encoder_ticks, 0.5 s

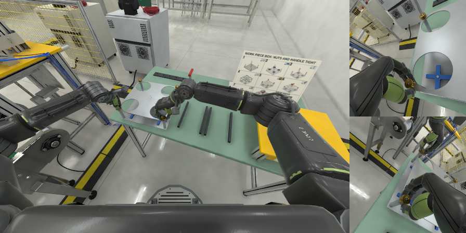R joints 76 21 -87 89 82 -52 -8, 477 57 105, -1 0 -100, 27 96 0, 17, tips 14 32 123, 24 64 125, 6 63 124, -10 41 65, -21 39 59. L joints 67 58 -75 101 43 -71 68, 551 321 107, 1 0 -100, -94 -33 -1, 20, tips 16 -29 124, 24 -64 125, 6 -65 125, -9 -40 66, -21 -39 60. Torso joints 430. Base. Head 0 52. Camera 100 2 592, 62 0 -79, 0 -100 0
2912,2284,1063,3062,2982,1462,1957,17,14,32,123,24,64,125,6,63,124,-10,41,65,-21,39,59,2809,2709,1194,3197,2536,1244,2819,20,16,-29,124,24,-64,125,6,-65,125,-9,-40,66,-21,-39,60,430,0,0,2048,2047,2636

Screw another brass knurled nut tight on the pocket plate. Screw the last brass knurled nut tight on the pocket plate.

2894,2247,1048,3201,2540,1251,2749,0,18,51,117,22,52,122,6,55,122,-10,40,59,-20,39,54,2826,2766,1185,3070,2981,1507,2008,1,18,-52,116,22,-52,121,5,-52,120,-9,-40,60,-20,-39,55,430,0,0,2048,2047,2636
